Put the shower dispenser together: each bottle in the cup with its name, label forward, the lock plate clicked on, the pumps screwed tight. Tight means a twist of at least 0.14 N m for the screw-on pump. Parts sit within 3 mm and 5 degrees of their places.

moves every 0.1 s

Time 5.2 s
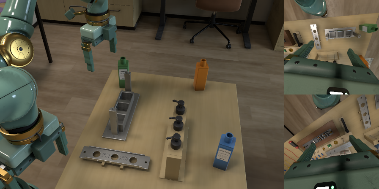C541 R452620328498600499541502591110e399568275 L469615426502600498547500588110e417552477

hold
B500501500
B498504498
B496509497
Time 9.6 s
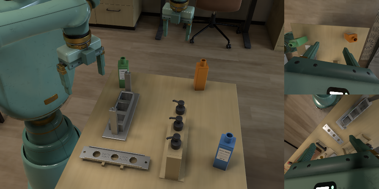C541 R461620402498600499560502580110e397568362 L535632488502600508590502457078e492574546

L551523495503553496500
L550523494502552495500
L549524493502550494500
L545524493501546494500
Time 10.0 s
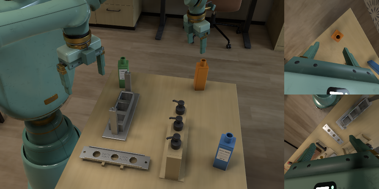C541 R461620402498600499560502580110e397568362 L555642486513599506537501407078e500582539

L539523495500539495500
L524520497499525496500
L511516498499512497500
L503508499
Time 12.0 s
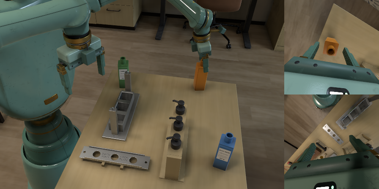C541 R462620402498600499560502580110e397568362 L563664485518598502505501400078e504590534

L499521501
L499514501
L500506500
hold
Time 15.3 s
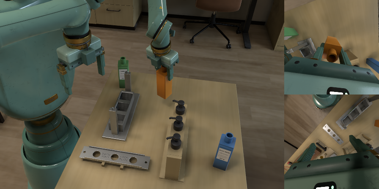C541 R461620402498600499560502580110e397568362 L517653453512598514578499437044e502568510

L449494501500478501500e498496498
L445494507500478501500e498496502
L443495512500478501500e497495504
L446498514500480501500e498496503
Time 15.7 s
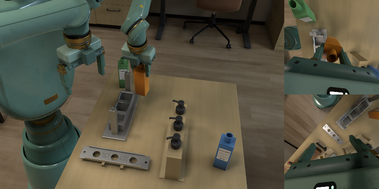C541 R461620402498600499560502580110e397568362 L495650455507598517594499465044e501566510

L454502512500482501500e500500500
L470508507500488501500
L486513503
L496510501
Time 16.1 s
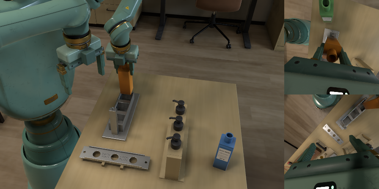C541 R461620402498600499560502580110e397568362 L482654458504598518598499482044e501566509

L499503500499499501500
hold
L499499500500500500500
hold
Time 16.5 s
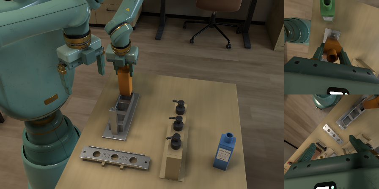C541 R461620402498600499560502580110e397568362 L482654459503598518598500483044e502567509

hold
L500504499496500501500
L500509497492500501500
L500513498494500501500
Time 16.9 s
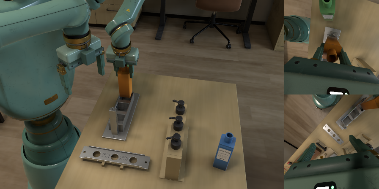C541 R461620402498600499560502580110e397568362 L482656458502599512598500482044e503569511

L500515499
L500517499499500500500
L500518499e507514496
L500515501
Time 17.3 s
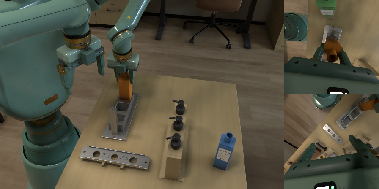C541 R461620402498600499560502580110e397568362 L482664457502599510598500482044e505574510

L499511501
L499506500
hold
hold
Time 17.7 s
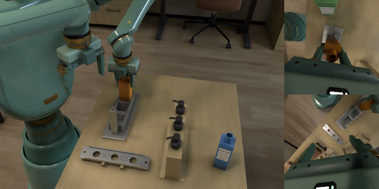C541 R461620402498600499560502580110e397568362 L482667458502599510598500482044e506576509

hold
hold
L500499500500500500524
hold
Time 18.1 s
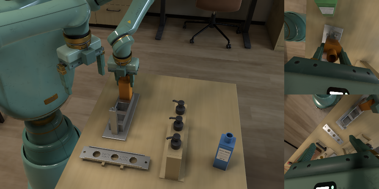C541 R461620402498600499560502580110e397568362 L482667458502599510598500482046e506576509

hold
hold
hold
hold
L499490501
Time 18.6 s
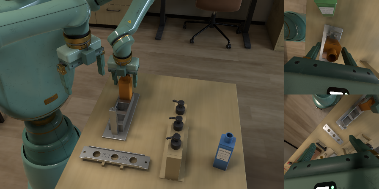C541 R461620402498600499560502580110e397568362 L482666458502599510598500482068e506576509

L500479501
L500464500
L500452499e486476516
L499443499e482473518
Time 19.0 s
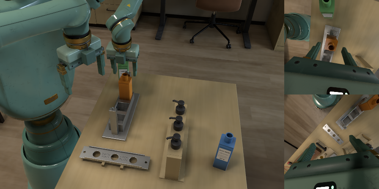C541 R461620402498600499560502580110e397568362 L482650457502600510598500482068e502568514

L498440499e480472517
L499443500e480474515
L500450501e482479512
L500463501e486485507
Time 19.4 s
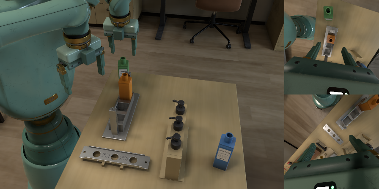C541 R461620402498600499560502580110e397568362 L482629457502600509598500482068e494558522

L500475500
L501487500
hold
hold
L499500500
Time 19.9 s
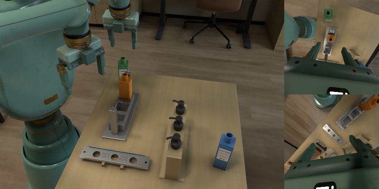C541 R461620402498600499560502580110e397568362 L482623458502599510598500482068e491555523

hold
B500500505
B500500514
B499500524
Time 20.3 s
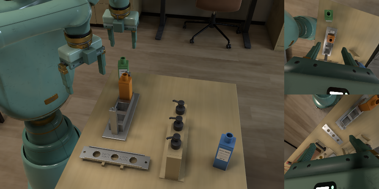C541 R463620403498600499559502581110e399568363 L482623459502599510599500484068e490555525

B499500533
B499499543
B499499552
B498499559
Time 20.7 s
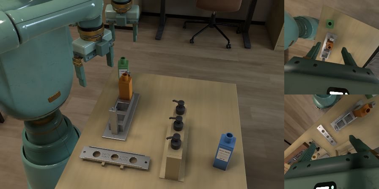C541 R470620414498600499549502587110e412568366 L482623472500599510600500496068e482555538

B498500565
B498499572
B498499576
B498499581
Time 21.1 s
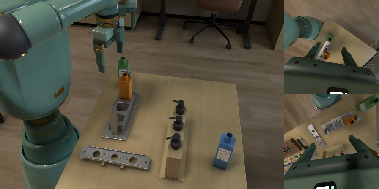C541 R479620434498600498530502595110e432568375 L479623493498599510599500517068e466555557

B498499582
B498499582
B498499583
B498499580
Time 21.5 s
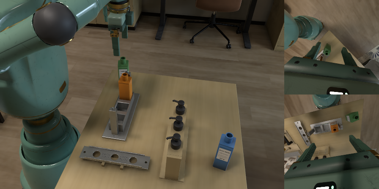C541 R484620459499600498506502600110e453568390 L470623517496599509591500540068e441555576

B498499577
B498499573
B498499567
B498500561
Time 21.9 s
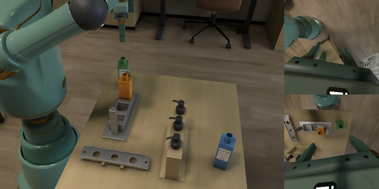C541 R483620479499600498486502599110e467568408 L459623533494599508582500557068e416555586

B498500553
B499499544
B499499536
B499500526
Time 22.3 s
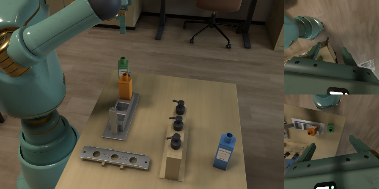C541 R480620495500600498472502596110e474568421 L447623544493599507572500569068e399555590

B500500516
hold
hold
hold
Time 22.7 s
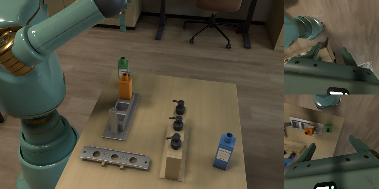C541 R479620499500600498468502595110e476568424 L444623547493599507570500572068e396555591

hold
hold
hold
hold
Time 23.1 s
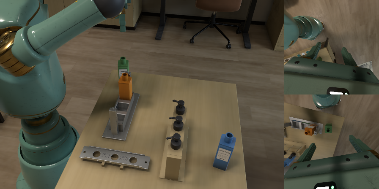C541 R479620498500600498468502595110e476568423 L445623547493599507570500572068e396555591

R500510498500502500468
R501522496500505500500
R502538493500509500500
R502549491500512500500
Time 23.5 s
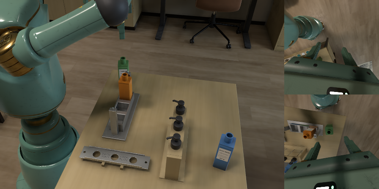C541 R480629497500600498475502597078e478573422 L445623547493599507570500572068e396555591

R501553491500512500500
R501548493500510500500
R501536496500507500500
R501523497
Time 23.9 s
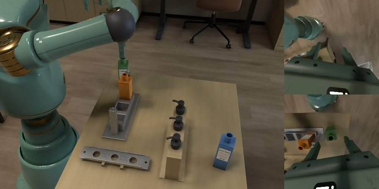C541 R481650493499600497490503599078e483584420 L445623547493599507570500572068e396555591

R500511498
hold
hold
hold
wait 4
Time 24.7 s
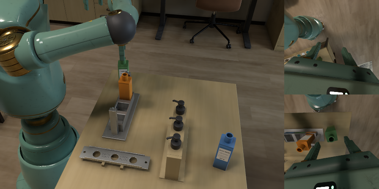C541 R481652493499600497490502599078e483586420 L445623547493599507570500572068e396555591

R499506499
R499514499501500499500
R500523500
R500529500
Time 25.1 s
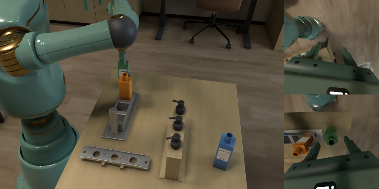C541 R481659493500600498490502599078e484589420 L445623547493599507570500572068e396555591

R500530500
R500528500
R499522500
R499515500
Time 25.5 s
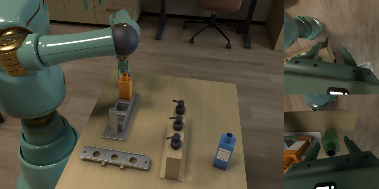C541 R481670493500600498490502599078e485596421 L445623547493599507570500572068e396555591

R500506499
hold
hold
R499500500500500500460
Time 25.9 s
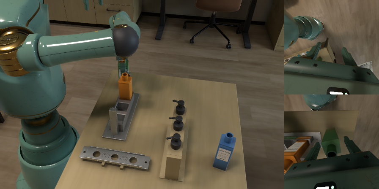C541 R481671493500600498490502599078e485597421 L445623547493599507570500572068e396555591

R499500500500500500460
R499500500500500500460
R500499500500500500460
R500498500500500500490
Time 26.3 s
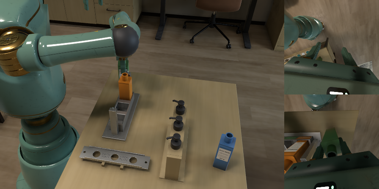C541 R481671493500600498490502599044e485597421 L445623547493599507570500572068e396555591

R500493500500500500490
R500488499500500500490
R500481499
R499477499
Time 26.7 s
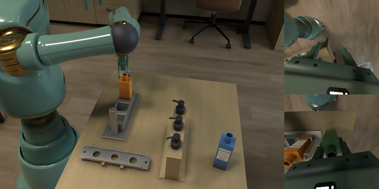C541 R481665493500600498490502600044e485594421 L445623547493599507570500572068e396555591

R499479499
R499486499
R499493499
hold
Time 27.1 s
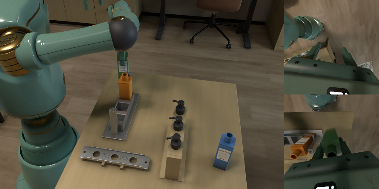C541 R481660492500600498490502599044e484590420 L445623547493599507570500572068e396555591

R500499500
hold
R500497500
R500489500
R500477499
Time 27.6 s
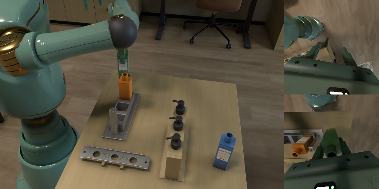C541 R481657492500600498490502600044e484589420 L445623547493599507570500572068e396555591

R498462499
R497450499
R498446498500503500500
R499449495500506500500
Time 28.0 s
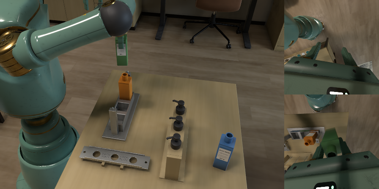C541 R481636492500600499493501600044e481578417 L445623547493599507570500572068e396555591

R499458488500513500500
R500467480500521501500e494487481
R500477472500529501500e496494474
R500484466500536500500
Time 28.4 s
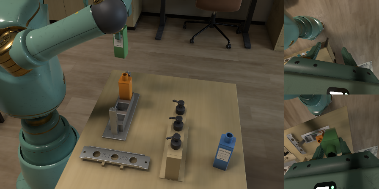C541 R481624481499600499527501596044e478571409 L445623547493599507570500572068e396555591

R500491460499542500500
R501496455499546501500
R501498453500548501500
R501499452500549500500
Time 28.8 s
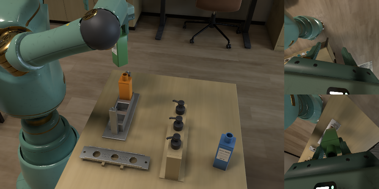C541 R481622460498600501582501558044e475573391 L445623547493599507570500572068e396555591

R500504455499546500500
R500511460499542501500
R500519468499535501500
R501526475499528500500
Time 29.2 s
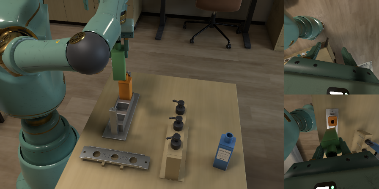C541 R480628443498600501600502504044e469579375 L445623547493599507570500572068e396555591

R500535483499519500500
R499543489500512500500
R500547495
R501546498
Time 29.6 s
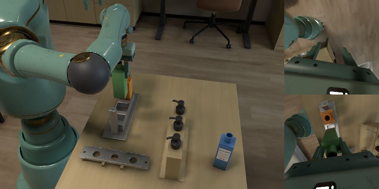C541 R480646439498600501599502489044e469588370 L445623547493599507570500572068e396555591

R501535500
R500523500
R499511500
hold
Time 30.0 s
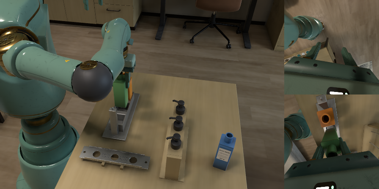C541 R480655439498600501599502489044e470594370 L445623547493599507570500572068e396555591

hold
hold
R500504502
R500510503
R500515503
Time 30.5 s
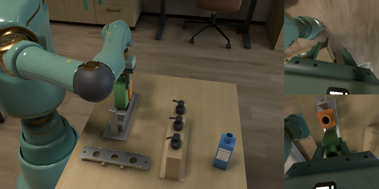C541 R480658439498600501599502489044e471595371 L445623547493599507570500572068e396555591

R500517502
R499519500
R499521500
R499519500
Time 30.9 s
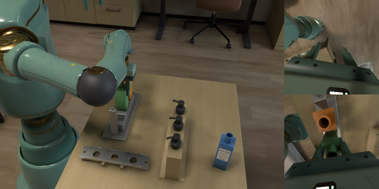C541 R480666440498600501599502489044e472599372 L445623547493599507570500572068e396555591

R499514499
R499507499
hold
hold
